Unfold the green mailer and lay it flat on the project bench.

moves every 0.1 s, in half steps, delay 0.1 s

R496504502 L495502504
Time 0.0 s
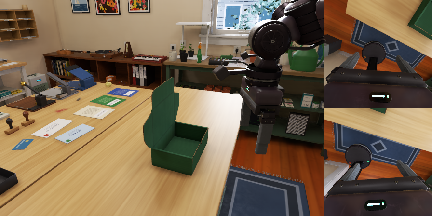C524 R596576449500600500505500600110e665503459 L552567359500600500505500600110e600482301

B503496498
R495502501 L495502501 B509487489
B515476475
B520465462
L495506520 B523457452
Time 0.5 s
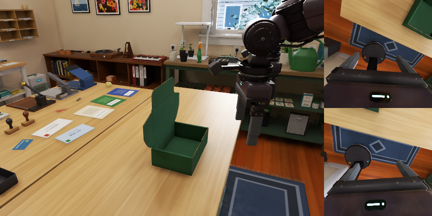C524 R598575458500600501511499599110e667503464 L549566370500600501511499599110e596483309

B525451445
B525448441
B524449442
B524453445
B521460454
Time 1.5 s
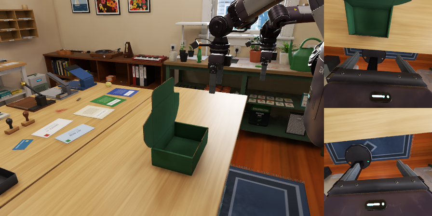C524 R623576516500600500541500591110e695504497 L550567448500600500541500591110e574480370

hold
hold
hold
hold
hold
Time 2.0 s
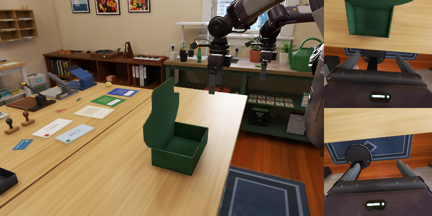C524 R622576516500600500540500591110e694504497 L550567448500600500540500591110e574481371

hold
hold
hold
L503502499500498500500
L500502500500494500500
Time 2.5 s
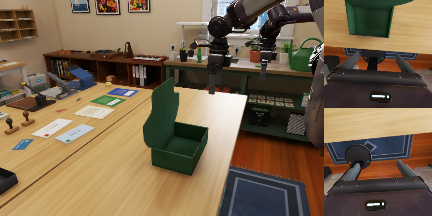C524 R622576515500600500540500591110e694504497 L550567447500600500540500591110e574481370

L499504497500490500500
L499504495502486501500
L498504496503482499500
L496504495501478498500
L495504497501474498500e502500504
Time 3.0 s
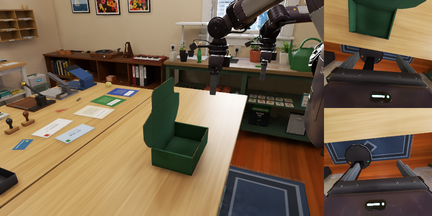C524 R622576515500600500540500591110e694504497 L549567448500600501528499596110e573481370

L495504497503470499500
L495504497502468501500
L493506496503464499500
L491506495503460499500e496502500
L491506495501458498500
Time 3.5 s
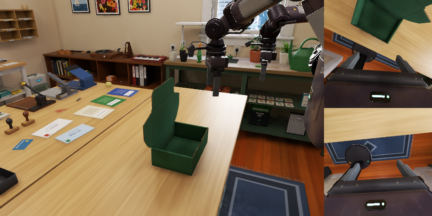C524 R622576515500600500540500591110e694504497 L547568448500600502501498600110e570483370

L491506495501454498500e496504500
L490508497504450498500
L489508496504448498500e492504498
L488508493501446498500
L488510493501442498500e491506499
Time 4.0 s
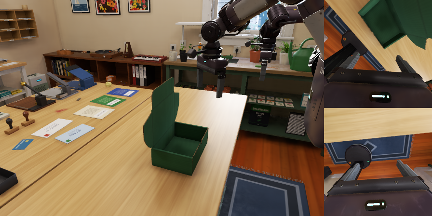C524 R622576515500600500540500591110e694504497 L544570447501600505456496590110e568484368

L487510495502440497500
L485510494502438497500e489506496
L484512491502434497500
L484512491502432497500e489506496
L484512491503430495500
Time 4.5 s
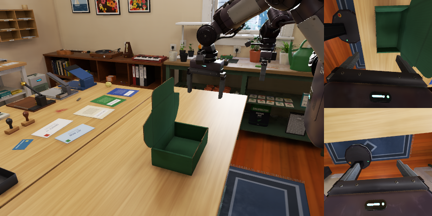C524 R622576515500600500540500591110e694504497 L539573446501600506410498544110e563486367

L484512491503428495500e489508496
L484514491501426494500
L485514489501426494500e488510497
L484514488501424494500e490508497
L482516487500422496500
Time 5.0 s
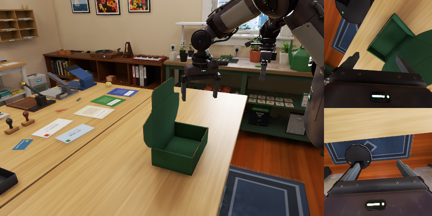C524 R622576515500600500540500591110e694504497 L535576444501600509403503476110e558490365

L483516486500422496500e486512496
L483516486501420494500e489508496
L481518485500420493500
L481518485500420493500e486512496
L484520484500420493500e490510494
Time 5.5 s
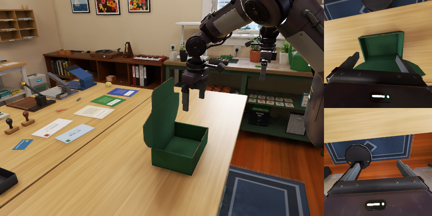C524 R622576515500600500540500591110e694504497 L529580441501600509447508416110e554493363

L484520484500420493500e490512494
L482520483500420493500
L483518481499420495500e487512495
L483520481499420495500e491508495
L483520481499422495500
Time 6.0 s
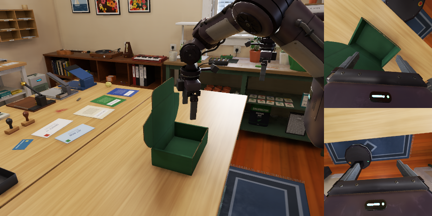C524 R622576515500600500540500591110e694504497 L524585437500600509521508403110e549498360

L484520479499424495500e490514494
L486520480499424495500e492510493
L486520480499424495500e491510495
L486520480499426495500
L487520479499430495500e491512495
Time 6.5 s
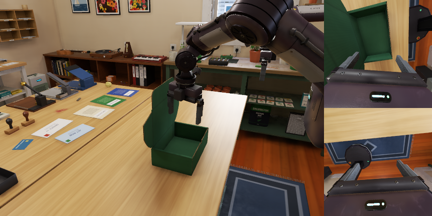C524 R622576515500600500540500591110e695504497 L520590433500600507577505437110e546502358

L489520480498432496500
L489518480498432496500e494510494
L489518480499434497500
L491518479499438497500e494508494
L491518479498440496500
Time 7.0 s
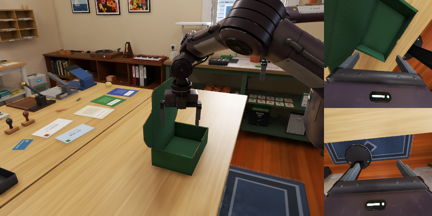C524 R622576515500600500540500591110e695504497 L516595428500600505600500503110e543506355

L490518481498444496500e494508499
L492518482498446499500
L492516482498448499500
L495514481498452499500e497506498
L495514481498456499500
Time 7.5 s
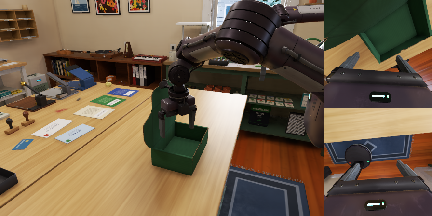C524 R622576515500600500540500591110e695504497 L513599424500600503587499549110e540510353

L496512484498460499500
L495512485498462499500e499504502
L496512486498464499500
L498512487498470499500
L498510487498474499500
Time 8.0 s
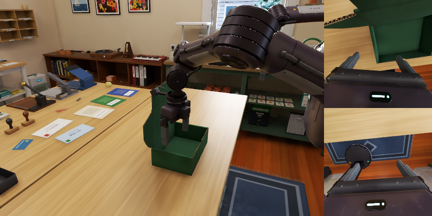C524 R622576515500600500540500591110e695504497 L512603420500600501559499581110e539512352

L497508489500476500500e500498500
L498506492500480500500
L501506491500484500500
L500506493500488500500
L500504493500492500500
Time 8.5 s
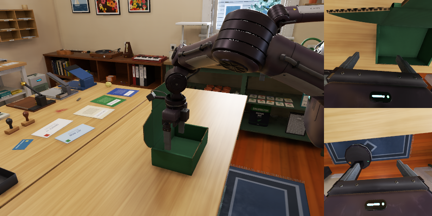C524 R622576515500600500540500591110e695504497 L511604418500600500543500590110e538513351

hold
hold
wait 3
L503502495
hold
L502502497
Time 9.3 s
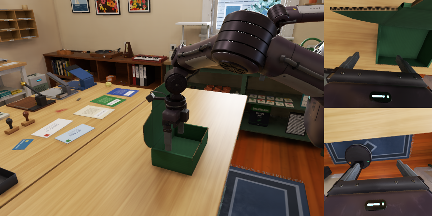C524 R622576515500600500540500591110e695504497 L511605417500600500540500592110e538514350

hold
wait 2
R501502498499500502500
R498506496496502502500
R493510496494504506500
R489514496492506507500e500522516
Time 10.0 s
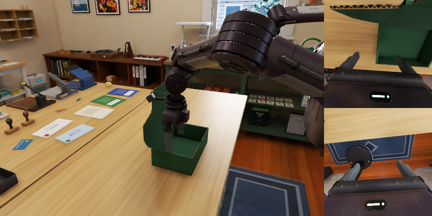C524 R622577515499600498541502591110e695504497 L511605417500600500540500592110e538514350

R484516495490508510500
R479522492486508513500e501538526
R473524491483508513500e499546534
R466528487480508514500e493552535
R459532483478508515500e488558537
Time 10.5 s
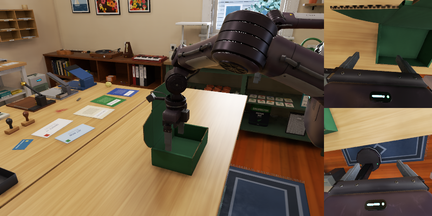C524 R615582514487598485547519586110e696514503 L511605417500600500540500592110e538514350

R452534479476508514500e481564540
R444534473474508513500e472568541
R438534467473504510500e462570543
R431534460473502510500e450570543
R424534452474500508500
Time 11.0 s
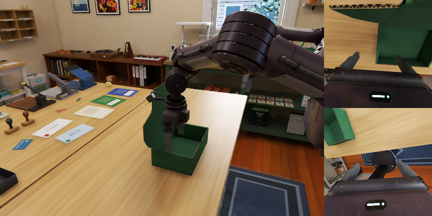C524 R600591508475589463548545575110e691531513 L511605417500600500540500592110e538514350

R419530444476498505500
R420530438477496500500
R419526432480492498500e406558531
R420524426486490496500e398536524
R423518426492488493500e392516516
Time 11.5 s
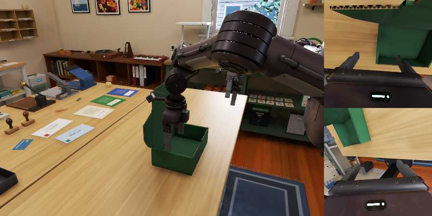C524 R579599494476579444545560566110e671547523 L511605417500600500540500592110e538514350

R429520422498488492500e387504511
R435518425503486490500e387494500
R442518432508486491500e388480493
R447516440513488489500e392470484
R453516450518490489500e398460476
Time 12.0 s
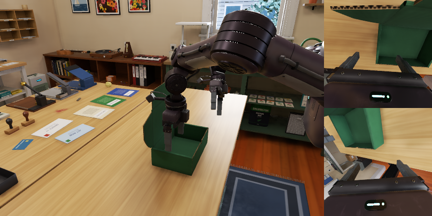C524 R558604472492581442541556572110e641548525 L511605417500600500540500592110e538514350

R458516460523492492500e410452471
R461512471526494494500e415444463
R464512482528494495500e423444461
R466508492530496496500e431442456
R468504503530498496500e442444453
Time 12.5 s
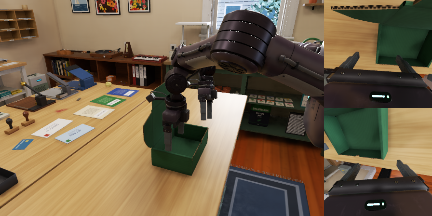C524 R547608465502593462539534585110e617535516 L511605417500600500540500592110e538513350

R471500511529500498500e452446451
R473496515530500501500e460450454
R476492518526500503500e468452456
R477492519523502504500
R481492517521502503500e477466464
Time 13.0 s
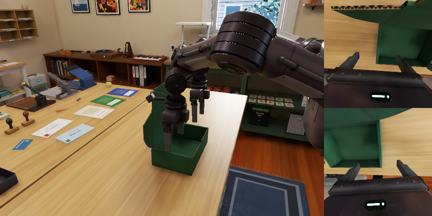C524 R539607468502599486539512591110e605521505 L511605417500600500540500592110e538514350

R485492514517502503500
R489494512512500503500e489478475
R495496509508500502500
hold
hold
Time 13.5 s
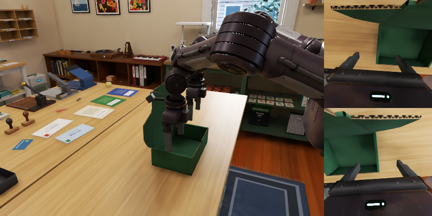C524 R535605472500600500540500592110e602515498 L511605417500600500540500592110e538514350

hold
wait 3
R505502499
hold
hold
hold
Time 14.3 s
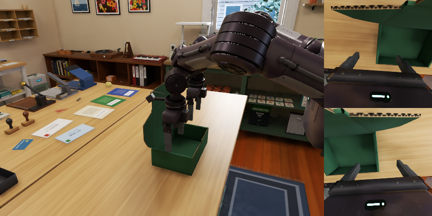C524 R535605472500600500540500592110e602515499 L511605417500600500540500592110e538514350

R500506500500500500492 L500506500500500500492
R497512501500500500480 L497512501500500500480
R495516501 L496516502
R493518500500500500462 L495520501499500502463
R494520499 L495522501
R496524500500500500460 L495524501500500500472
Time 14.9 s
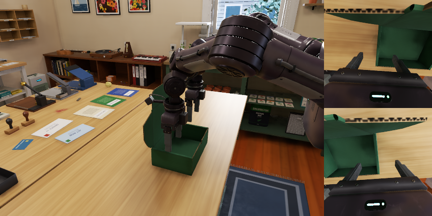C524 R533608472500600500540500592093e601517498 L510608417500600500540500592080e538516351

R496528500500500500473 L496528502
R497530501500500500474 L496530502500500500480
R500530500 L497530501
R501528498502500501492e491506492 L501528498500500500492
R501524498 L503524499
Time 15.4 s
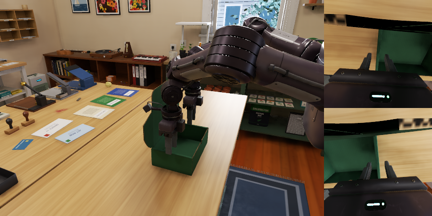C524 R532615472500600500540500592039e598521497 L508615418500600500540500592038e536520354

R501518498500500500495 L503520499502500501495
R503516499 L503516499
R503514499 L503512499500500500500
L503508499
hold
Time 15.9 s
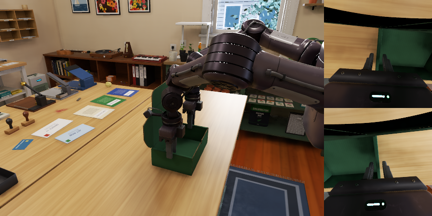C524 R532620472500600500540500592026e597523497 L508620418500600500540500592026e535523354

hold
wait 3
L502500501
hold
hold
hold
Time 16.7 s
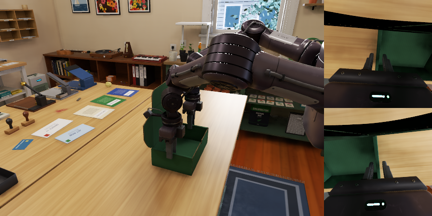C524 R532620472500600500540500592026e597523497 L508620418500600500540500592026e535523354

R503504499499500502493 L502500497500500500493
R503506499 L503500495
R503506499
R501502498502500501500 L503502499499500502493
R501502498502500501493
L503502499500500500494
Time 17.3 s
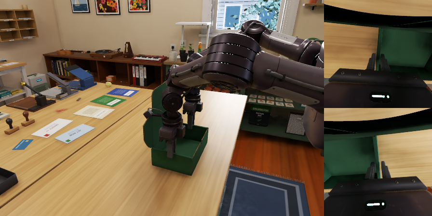C524 R532621472499600500540500592019e597524497 L508620418500600500540500592014e535523354

R503500499500500500496
R503500499 L501502498500500500497
R503500499500500500497
L502502497500500500497
R502502501500500500497 L504502498500500500497
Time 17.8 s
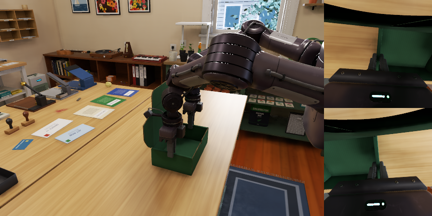C524 R532621472499600500540500592009e597524497 L508620418500600500540500591009e535523354

R502502501500500500497 L503502499500500500497
hold
R504500500500502500497
hold
R502500501500500500500
L502502497
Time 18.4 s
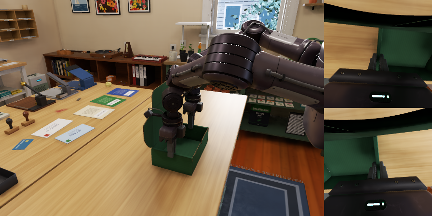C524 R532621472499600500540500591009e597524497 L508620418500600500540500591009e535523354

hold
hold
R503502499497500501500 L502500497503500499500
R503502499494500503500 L502500497506500497500e495510485
R503500499490500506500 L502500497510500494500
R503500499487500506500 L502500497512500495500
